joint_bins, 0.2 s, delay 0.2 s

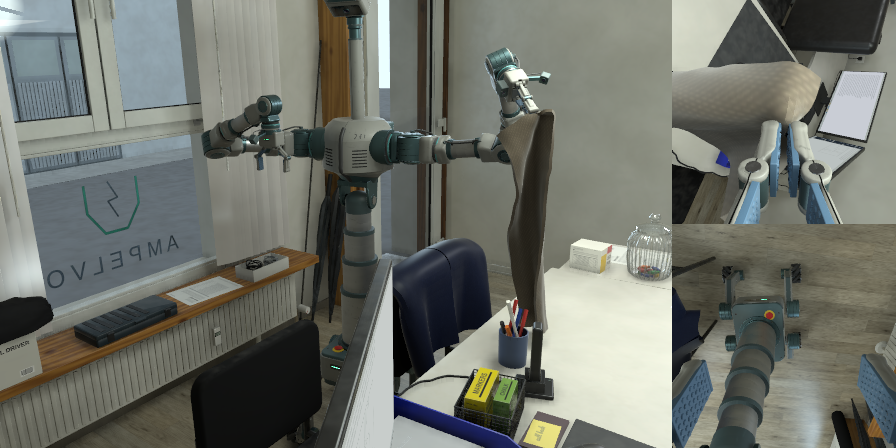R joints 94 36 -61 119 -72 115 -92, 361 -130 1174, 0 0 -100, 0 -100 0, 96. L joints 95 90 -38 95 56 -100 105, 359 705 1384, 61 56 -56, 53 23 82, 4. Torso joints 391. Base. Camera 1949 1033 1539, -83 -48 -27, -49 87 -4

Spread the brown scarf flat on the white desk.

128 128 128 128 128 128 128 255 128 128 128 128 128 128 128 19 128 128 128 128
